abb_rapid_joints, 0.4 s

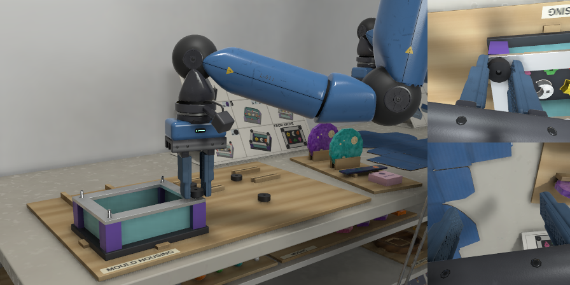R joints 8 11 103 0 -114 -8, 486 -272 141, 0 0 -100, 0 100 0, 94. L joints 48 0 107 0 -107 -66, 320 476 89, 0 0 -100, 32 95 0, 26. Torso joints 793. Base. Camera -318 960 345, 76 -62 -21, -63 -77 1
T_ROB_R: MoveAbsJ [7.9,10.8,103.5,0.0,-114.3,-7.9], vmax, fine, tool0;
T_ROB_R: g_MoveTo 94.0;
T_ROB_L: MoveAbsJ [47.5,0.4,106.6,0.2,-107.1,-66.4], vmax, fine, tool0;
T_ROB_L: g_MoveTo 26.3;
Set_torso [793.0];
Set_base [0.0,0.0,0.0];

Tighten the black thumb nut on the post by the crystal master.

T_ROB_R: MoveAbsJ [7.8,10.9,103.4,0.0,-114.3,-7.8], vmax, fine, tool0;
T_ROB_L: MoveAbsJ [47.4,0.6,106.3,0.1,-106.9,-120.9], vmax, fine, tool0;
T_ROB_L: g_MoveTo 0.3;
